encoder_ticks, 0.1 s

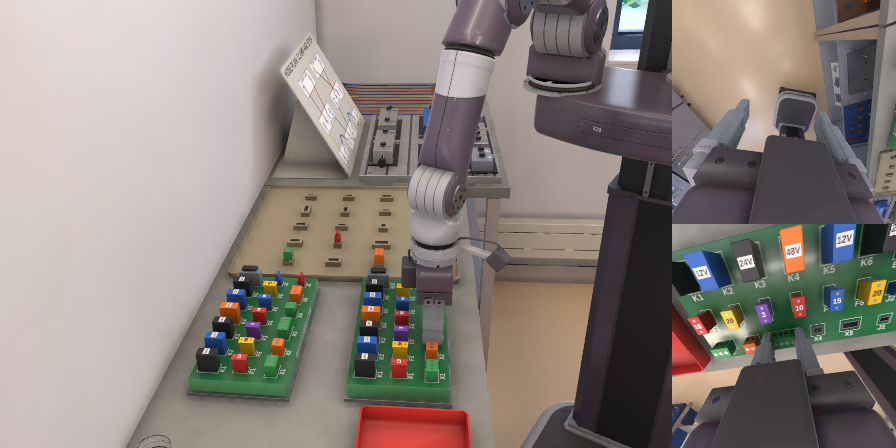R joints 1 52 28 76 0 24 60, 490 -201 46, 0 0 -100, -87 -49 0, 31. L joints 1 37 24 76 0 43 -1, 523 196 193, 0 0 -100, 0 -100 0, 94. Torso joints 831. Base. Camera 1205 176 644, -70 -54 -46, -59 81 -4
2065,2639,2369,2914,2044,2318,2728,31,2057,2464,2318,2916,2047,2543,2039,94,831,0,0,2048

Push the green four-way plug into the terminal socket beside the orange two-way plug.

2064,2640,2369,2913,2044,2319,2728,42,2057,2464,2318,2916,2047,2542,2039,94,831,0,0,2048
